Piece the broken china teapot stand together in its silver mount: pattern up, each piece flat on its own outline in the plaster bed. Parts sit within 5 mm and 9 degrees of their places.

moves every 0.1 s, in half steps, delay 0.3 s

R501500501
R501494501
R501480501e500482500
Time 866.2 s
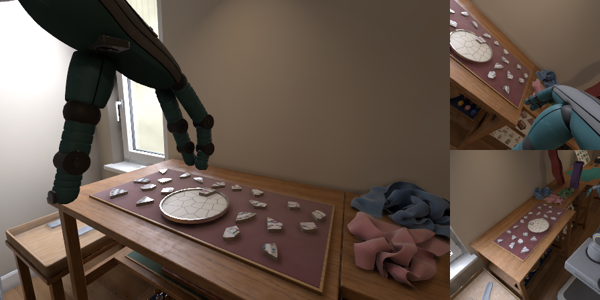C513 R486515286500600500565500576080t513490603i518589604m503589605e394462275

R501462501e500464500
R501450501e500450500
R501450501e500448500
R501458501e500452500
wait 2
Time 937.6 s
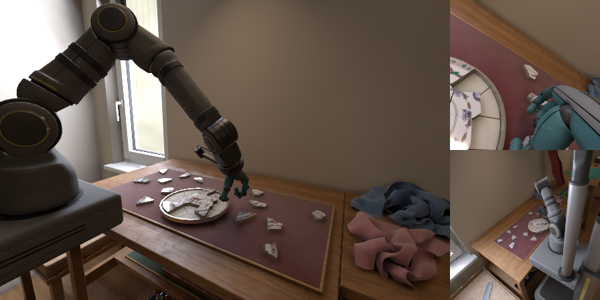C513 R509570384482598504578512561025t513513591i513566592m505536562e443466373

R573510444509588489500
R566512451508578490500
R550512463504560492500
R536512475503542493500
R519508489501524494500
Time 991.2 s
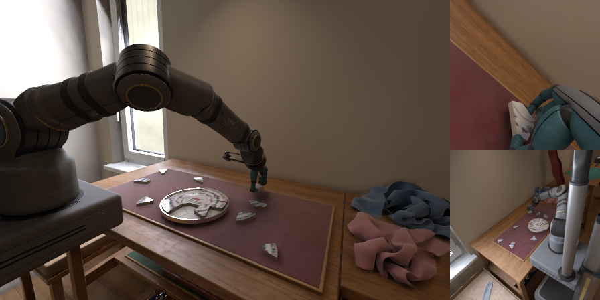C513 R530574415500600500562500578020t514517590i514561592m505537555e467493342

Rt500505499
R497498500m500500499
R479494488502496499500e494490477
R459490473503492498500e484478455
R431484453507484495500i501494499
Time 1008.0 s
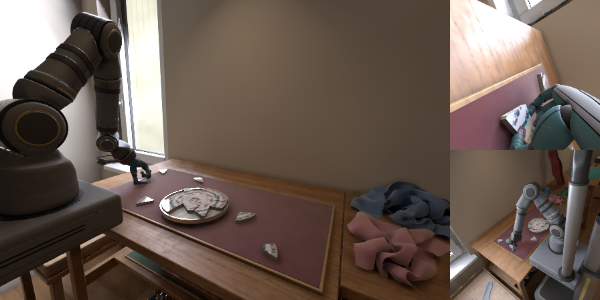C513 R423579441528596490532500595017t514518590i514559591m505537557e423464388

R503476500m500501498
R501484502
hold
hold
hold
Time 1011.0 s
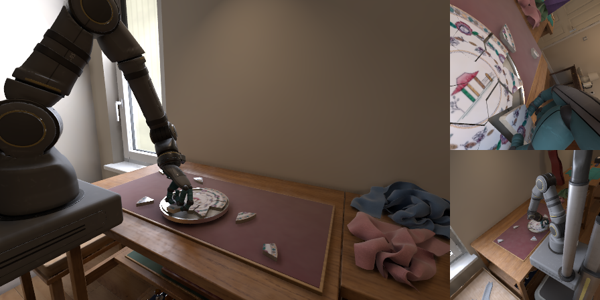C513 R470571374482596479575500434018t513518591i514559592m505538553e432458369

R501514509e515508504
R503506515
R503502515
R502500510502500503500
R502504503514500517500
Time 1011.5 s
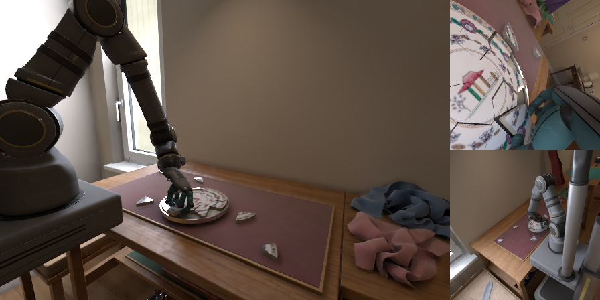C513 R470573375482596479575500434017t513518591i514559592m505538553e434459370

R504508499525500529500t501504499i500495498
R505504497523500526500t500501500i500498500
Rt500499500i500501500
R501498502t500498500i500501500
R501498502501500502500t500498500i500501500
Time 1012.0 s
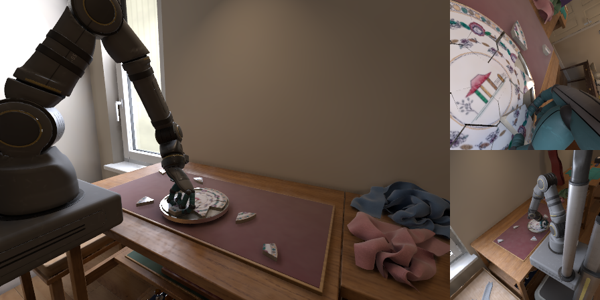C513 R470574377472595488574514434017t513518590i514560592m505538553e434458368

Rt499497500i500502500
Rt499496500i500504500
Rt500497500m500499502
R500496500i500502499m500500505
R500480500m500500505
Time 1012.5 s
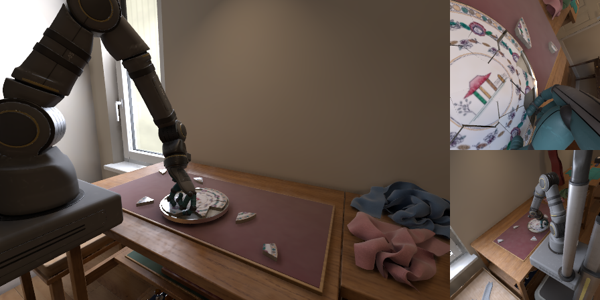C513 R471574377468594492573519435022t513515591i514562592m505538553e435458366

R503462500500496500500m500500505
R516454501506484501500m500500504
R532456504509470503500m500499504
R552460512513448505500
R570462520516432506500
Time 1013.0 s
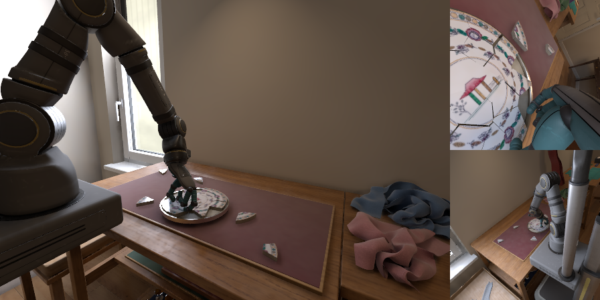C513 R471570377468594491574519436025t513513591i514565591m505537559e432456364

R576468525517420503500
R577478529519414499500
R573492532518410495500
R570502534519410492500
R563512531519410489500
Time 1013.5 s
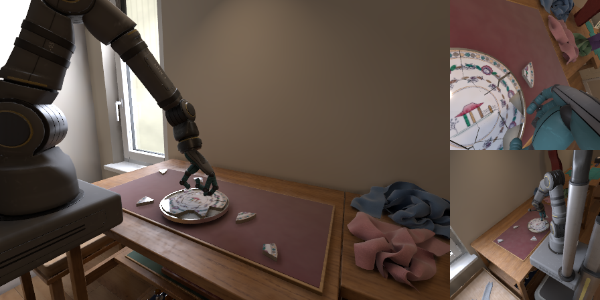C513 R484561380469594488594527478025t513513591i514565591m505536562e428453359

R555520530521412488500e558526440
R543524523525414483500e567538404
R533526519529416482500e570558363
R517522510535420480500
R506518501538424481500
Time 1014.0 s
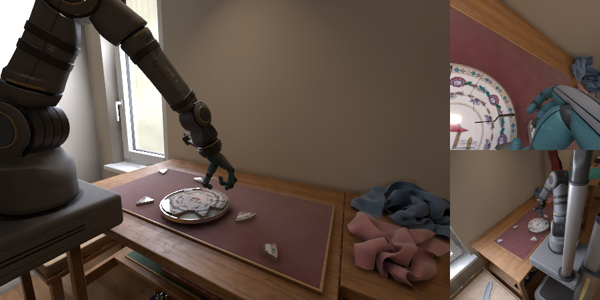C513 R498563387485598485586520546025t513513591i514565591m505536562e435456352

R493508490540434480500
R487502482540446480500
R482498481533460484500
R483502483524472488500
R487520492
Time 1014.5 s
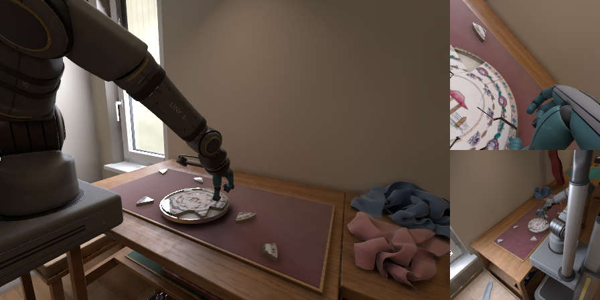C513 R501568388503600507547493588025t513513591i514565591m505536562e447476316

R493538497506494498500
R498538501
R501526502
R502510506
R504502512
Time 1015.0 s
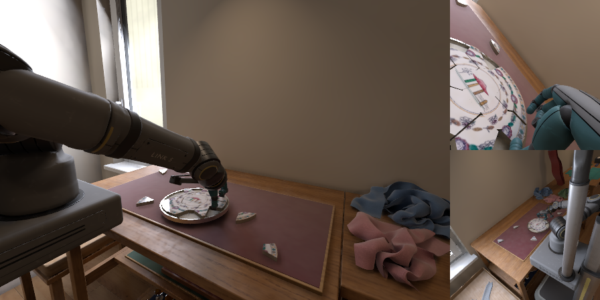C513 R498572386507597521531478592025t513513591i514565591m505536562e442499297

hold
hold
R500496500
R499490498
R497474500
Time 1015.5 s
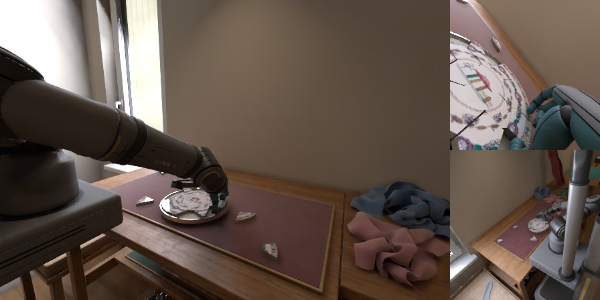C513 R498574387507597521531478592025t513513591i514565591m505536562e443501298

R497462502
R498468501
hold
R501496502
hold
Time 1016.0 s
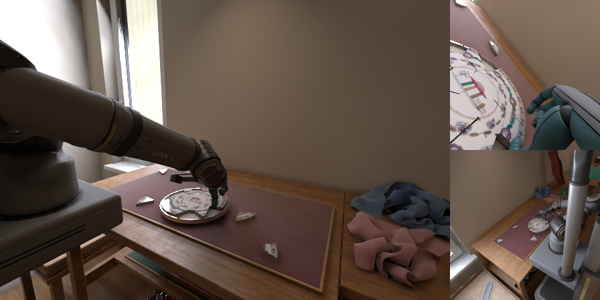C513 R498569387507597521531478592025t513513591i514565591m505536562e442498298

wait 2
R510498486498516501500t501503500i500497500
R522496468494534502500t500502500i500498500
R537498445491554504500t500504499i500496499m500500498
R547504428490568507500t500499500i499500500m500501500
R553506419491578509500t500501500i500498500
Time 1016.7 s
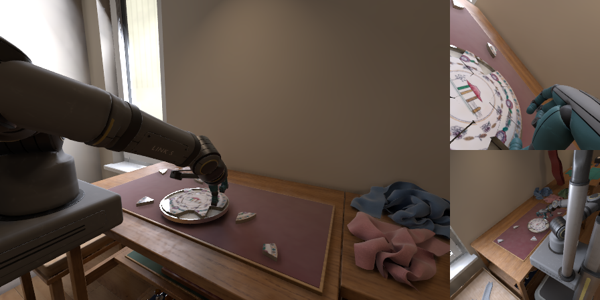C513 R498568386507598521533478592024t513513591i514565591m505536562e441497298

R554506413491582509500i500501501m500500501
R555504415490584510500i500498500
R558504416490584510500i500501500
R561504416491584509500
R561508416494584509500
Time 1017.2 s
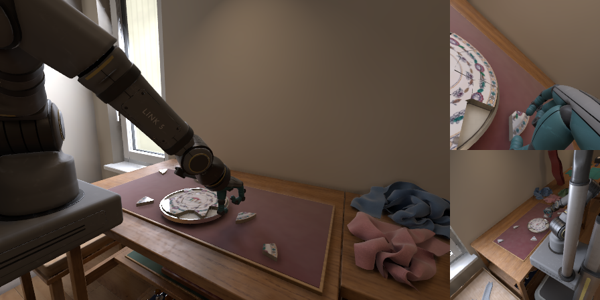C513 R509570368509599509579488560021t513516591i514562591m505537562e441469319

R558508423495578511500
R551510433497568509500
R538508449497552507500
R525510463498536504500
R512508479497520502500
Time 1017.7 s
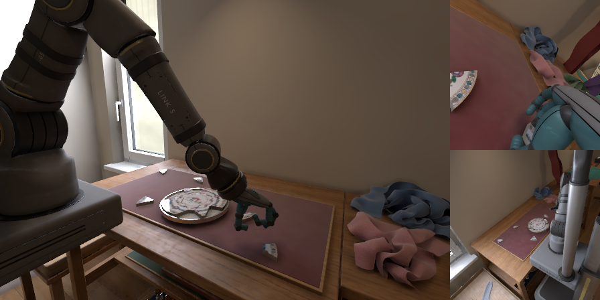C513 R520572351503600502600497508021t513516591i514563591m505536562e446464341

hold
hold
hold
hold
hold
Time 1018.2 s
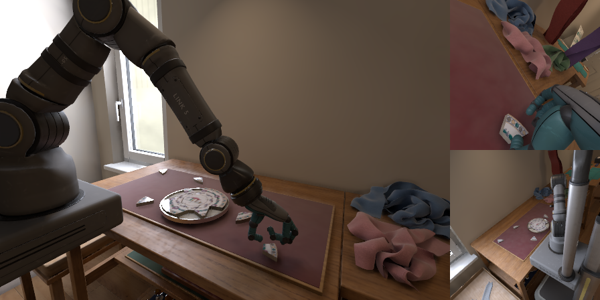C513 R526573343500600500598500481021t513516590i514563591m505536562e450466352

hold
R498502501
hold
R498502501
hold
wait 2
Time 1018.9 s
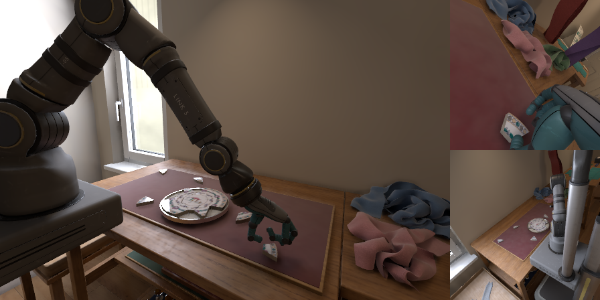C513 R525574343500600500598500481021t513516590i514563591m505536562e450466353

R500510500501502502500
R500522500
R500528500
R501524502t500502500i500498500
R500516500
R500510500t501502500
Ri500499500
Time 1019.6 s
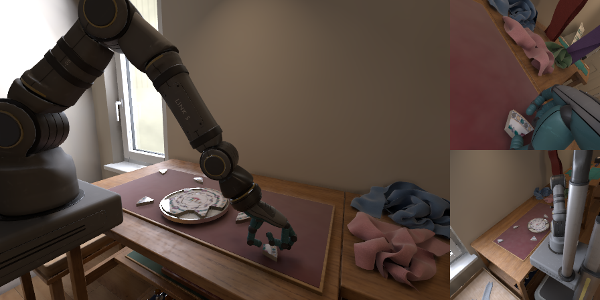C513 R525577343500600500598501480021t513516590i514563591m505536562e452468352

Rt501504499i501496499m500500498
Rt500500499i500499500m500501500
Rt500502499i500497499m500500499
Rt500504499i500495499m500500497
Rt500505499m500500497
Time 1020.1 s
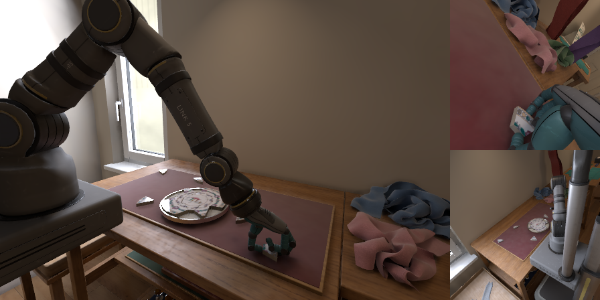C513 R525579343500600501598501480016t514519590i514560591m505536562e453469352

R500494500t501506499i501495499m500500497
R500488500i501494499m500500497
R498478501i501494498
R498472501m500500497
R498470501t500506498
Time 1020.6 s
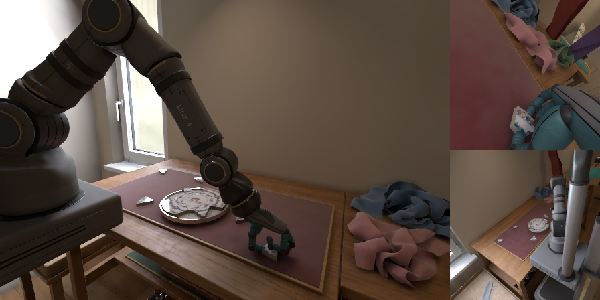C513 R525579343500600501598501480014t514520590i514558591m505537559e453469352

R500476500
R500484500m500500498
R500492500
hold
hold
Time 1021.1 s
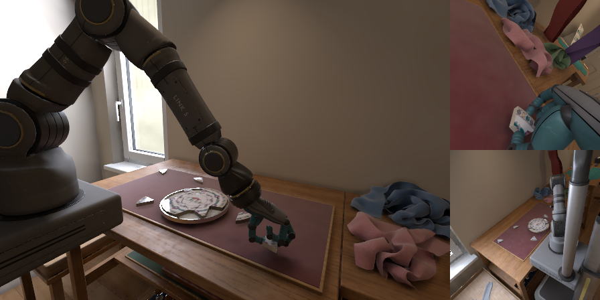C513 R525574343500600501598500480014t514520590i514558591m505537555e450466353

hold
hold
hold
R503498500
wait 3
R485496518500482500500
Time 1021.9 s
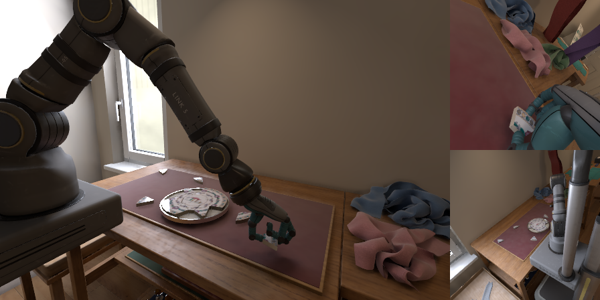C513 R525573343500600501598501480014t514520590i514558591m505537553e449466353

R468494535500462500500
R446492555500438500500
R432492570501422502500
R424488583501410502500
R421484587501406502500
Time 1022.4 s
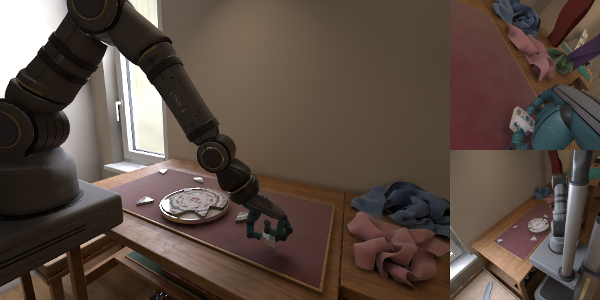C513 R523573345499600500599501490014t514520590i514558591m505537553e448464349

R421486587501406502500
R425490584501406502500
R426492586503406500500
R426494586503404500500
R424496587501404502500
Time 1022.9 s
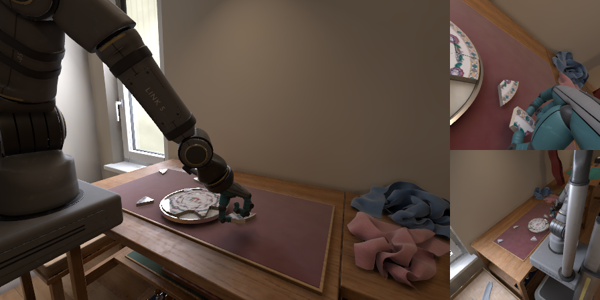C513 R506571363498600499585503552014t514521590i514558591m505537553e440464326

R421498587501406502500
R421498587500406503500
R420498585500406503500
R420498585498406501500
R421500582500408500500
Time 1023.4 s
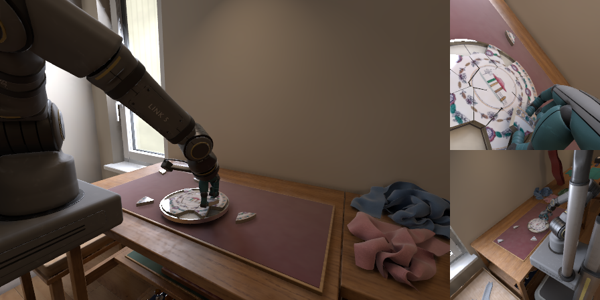C513 R490570381499600497529503596014t514521590i514558591m505537553e442477310

R426500576500414500500
R435502567498424501500
R449506553498442501500
R463510538498460501500
R480508521501478502500
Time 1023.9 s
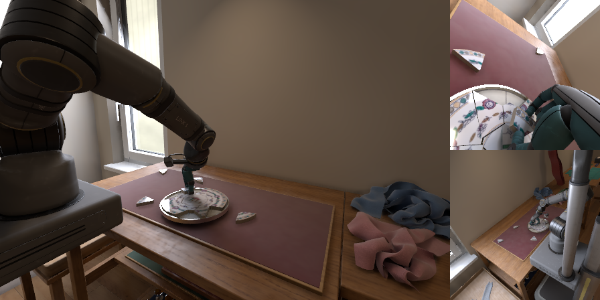C513 R472570399501600496460504592014t514520590i514558591m505537553e454488315

hold
hold
hold
R498510501
R498518501500500503500
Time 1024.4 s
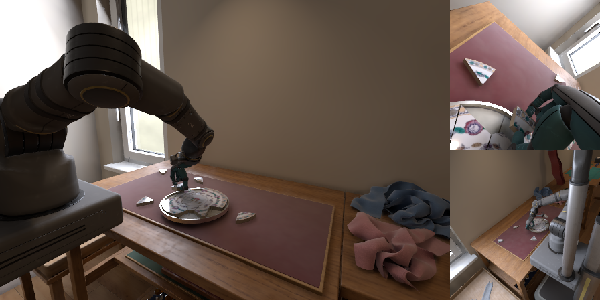C513 R465571407502600496435504576014t514521590i514558591m505537553e461492323

R502516496
R507508493
R507502493
R505500497499500498500
R503502500493500493500
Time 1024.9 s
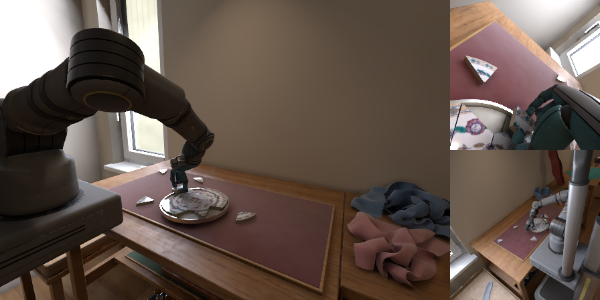C513 R465573407501600497434503575014t514521590i514558591m505537553e462494323

R501502502486500488500t500504499i501495498m500501500
R501500502488500489500t500501500i500498500
Rt500499500i500501500m500499500
R500498500t500498500m500499500
Rt500498500i500502500
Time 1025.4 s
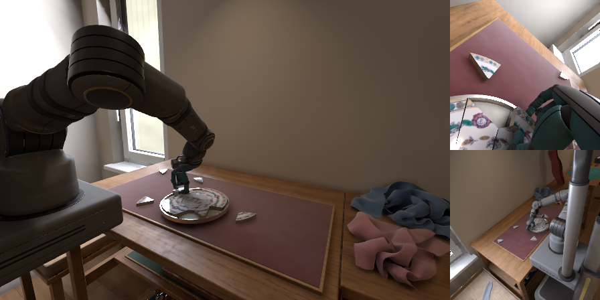C513 R466574406504600493435508575014t514521590i514558591m505537553e462491325

Rt500497500i500502500
Ri500503500
Rt499498500m500500504
R501496502m500500505
R500482500m500500505
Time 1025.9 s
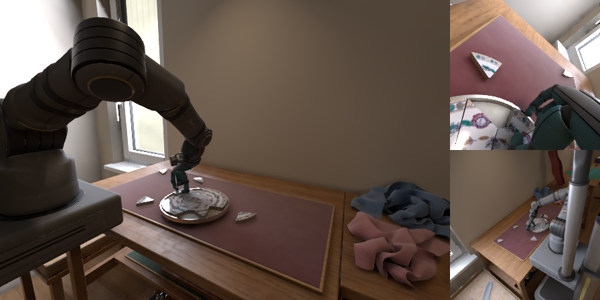C513 R466574406506599490435512575018t514518591i514560592m505537553e461489326

R496470498t499498500i499502500m500500505
R474472491502496503500t498495500i499505500m500500504
R448486485506490505500
R411502477510484508500t500497500
R387516471511480509500m500500501
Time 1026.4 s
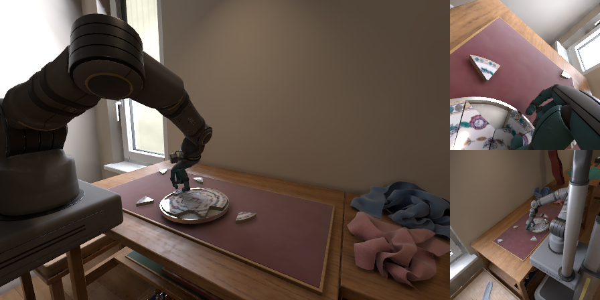C513 R465570406506599490435512575022t513515591i514564592m505536560e460487325

R391522473511482509500
R416524481509486509500
R453518489506492505500
R479510495
hold
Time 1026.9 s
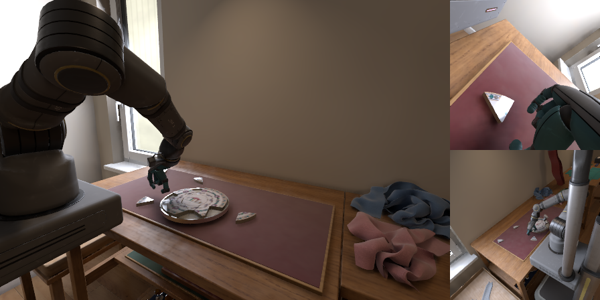C513 R447572401502600497427504568028t512511591i513567592m505536562e456488319

hold
hold
R500510500
R500520500
R502526499
R502524499t501502500i500498500
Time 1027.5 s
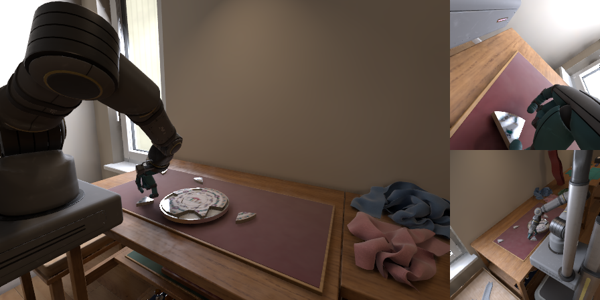C513 R441574400500600500424500565028t513511591i513568592m505536562e456489317

R501516502
R501510502t501505499i501495499m500500498
Rt500501500i500499500m500501500
Rm500500501
Rm500500501
